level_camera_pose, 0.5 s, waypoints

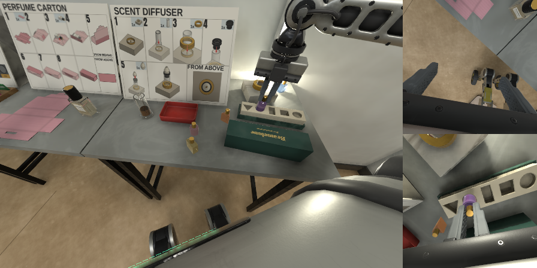R 202 261 356, 0 100 0, 93 0 -37, 13. L -479 91 167, 0 100 0, 94 0 34, 110. Base. Head -20 52. Camera 346, 0 78 62, 100 0 0
R551565339500600500593500463013 L380523292500600500594500534110 B500500500 E500500

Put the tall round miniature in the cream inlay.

R551569339500600500593500463009 E501500
